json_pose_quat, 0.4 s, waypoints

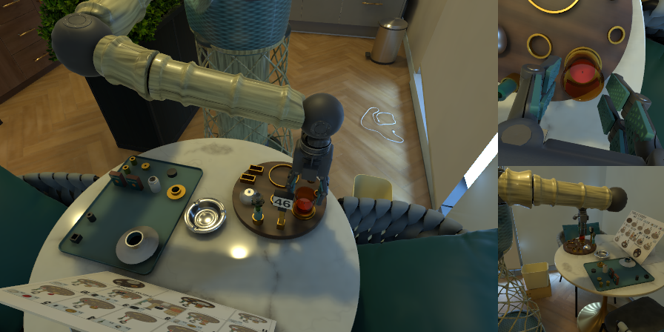R 754 -4 859, 0 -1 -100, 47 88 0, 59. Camera 1170 -229 1431, -68 13 -72, 22 98 -3
{"arm": {"position": [0.754, -0.004, 0.859], "rotation": [0.003, 0.243, 0.970, -0.003], "gripper": 0.059}}

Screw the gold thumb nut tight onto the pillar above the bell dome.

{"arm": {"position": [0.718, -0.058, 0.884], "gripper": 0.037}}
